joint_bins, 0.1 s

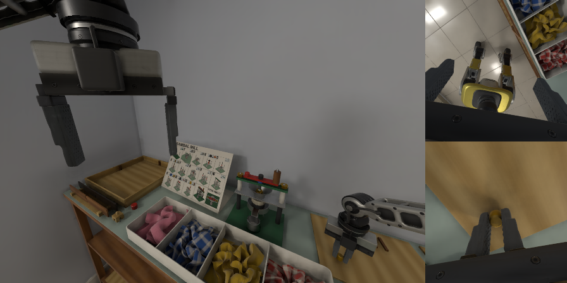R joints 69 89 -95 89 -90 64 60, 328 -541 873, 0 0 -100, -87 -49 0, 16. L joints 124 15 -73 84 -57 116 -98, 342 31 1314, 0 0 -100, 0 -100 0, 110. Torso joints 467. Base. Camera 129 -28 1386, 91 -28 -30, -29 -96 0

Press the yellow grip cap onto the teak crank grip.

133 129 136 132 127 141 129 0 128 128 128 128 128 128 128 255 128 128 128 128
